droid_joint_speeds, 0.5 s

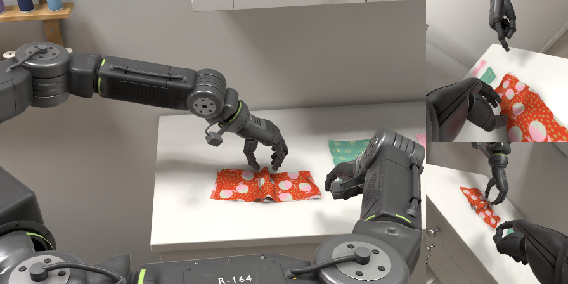R joints 85 47 -93 73 111 -52 -38, 621 -224 915, 0 0 -100, 57 82 0, 0, tips 27 66 79, 24 93 102, 5 34 54, -8 32 49, -18 32 45. L joints 84 15 -97 67 77 -40 9, 647 -26 889, 10 0 -100, -68 73 -7, 23, tips 13 -21 104, 17 -57 105, 4 -57 105, -11 -58 102, -24 -59 92. Torso joints 689. Camera -63 -586 1606, 57 57 -59, 68 -73 -4

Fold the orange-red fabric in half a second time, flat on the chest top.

[-0.02, -0.01, 0.00, -0.01, 0.00, 0.02, -0.01, 1.00, 0.000, 0.000, 0.000, 0.000, 0.000, 0.000, 0.000, 0.000, 0.000, 0.000, 0.000, 0.000, 0.000, 0.000, 0.000, -0.07, -0.02, -0.02, -0.06, -0.02, 0.07, -0.02, 0.72, 0.000, 0.000, 0.000, 0.000, 0.000, 0.000, 0.000, 0.000, 0.000, 0.000, 0.000, 0.000, 0.000, 0.000, 0.000, 0.013]
